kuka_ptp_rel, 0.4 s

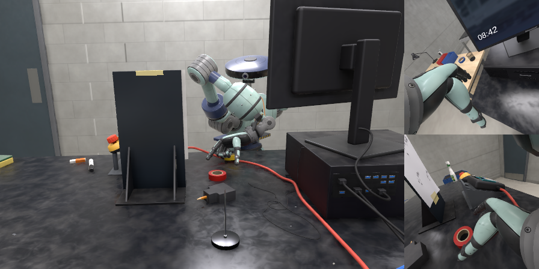R joints -14 140 0 131 102 -104 -134, 295 -510 56, 16 -75 -64, -98 -21 0, 70, tips 15 -11 123, 15 104 124, 6 44 74, -10 40 66. L joints 134 10 -72 76 -89 110 -113, 453 -12 344, 0 0 -100, -100 0 0, 96, tips 15 12 123, 21 -106 124, 4 -106 125, -13 -107 122. Torso joints 255. Camera 948 -1282 400, -68 70 -24, 72 69 -2

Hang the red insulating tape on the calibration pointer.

R: PTP_REL {A1 -3.27, A2 -2.56, A3 -3.05, A4 -2.29, A5 -5.27, A6 2.49, A7 -0.10}
R: GRIP(56.7)
R: SET_thumb({thumb_x 0.1, thumb_y 6.2, thumb_z 1.6})
R: SET_index({index_x 0.1, index_y -7.3, index_z 1.7})
R: SET_middle({middle_x 0.0, middle_y -0.2, middle_z -1.2})
L: PTP_REL {A1 0.00, A2 0.19, A3 0.06, A4 0.21, A5 0.05, A6 0.03, A7 0.07}
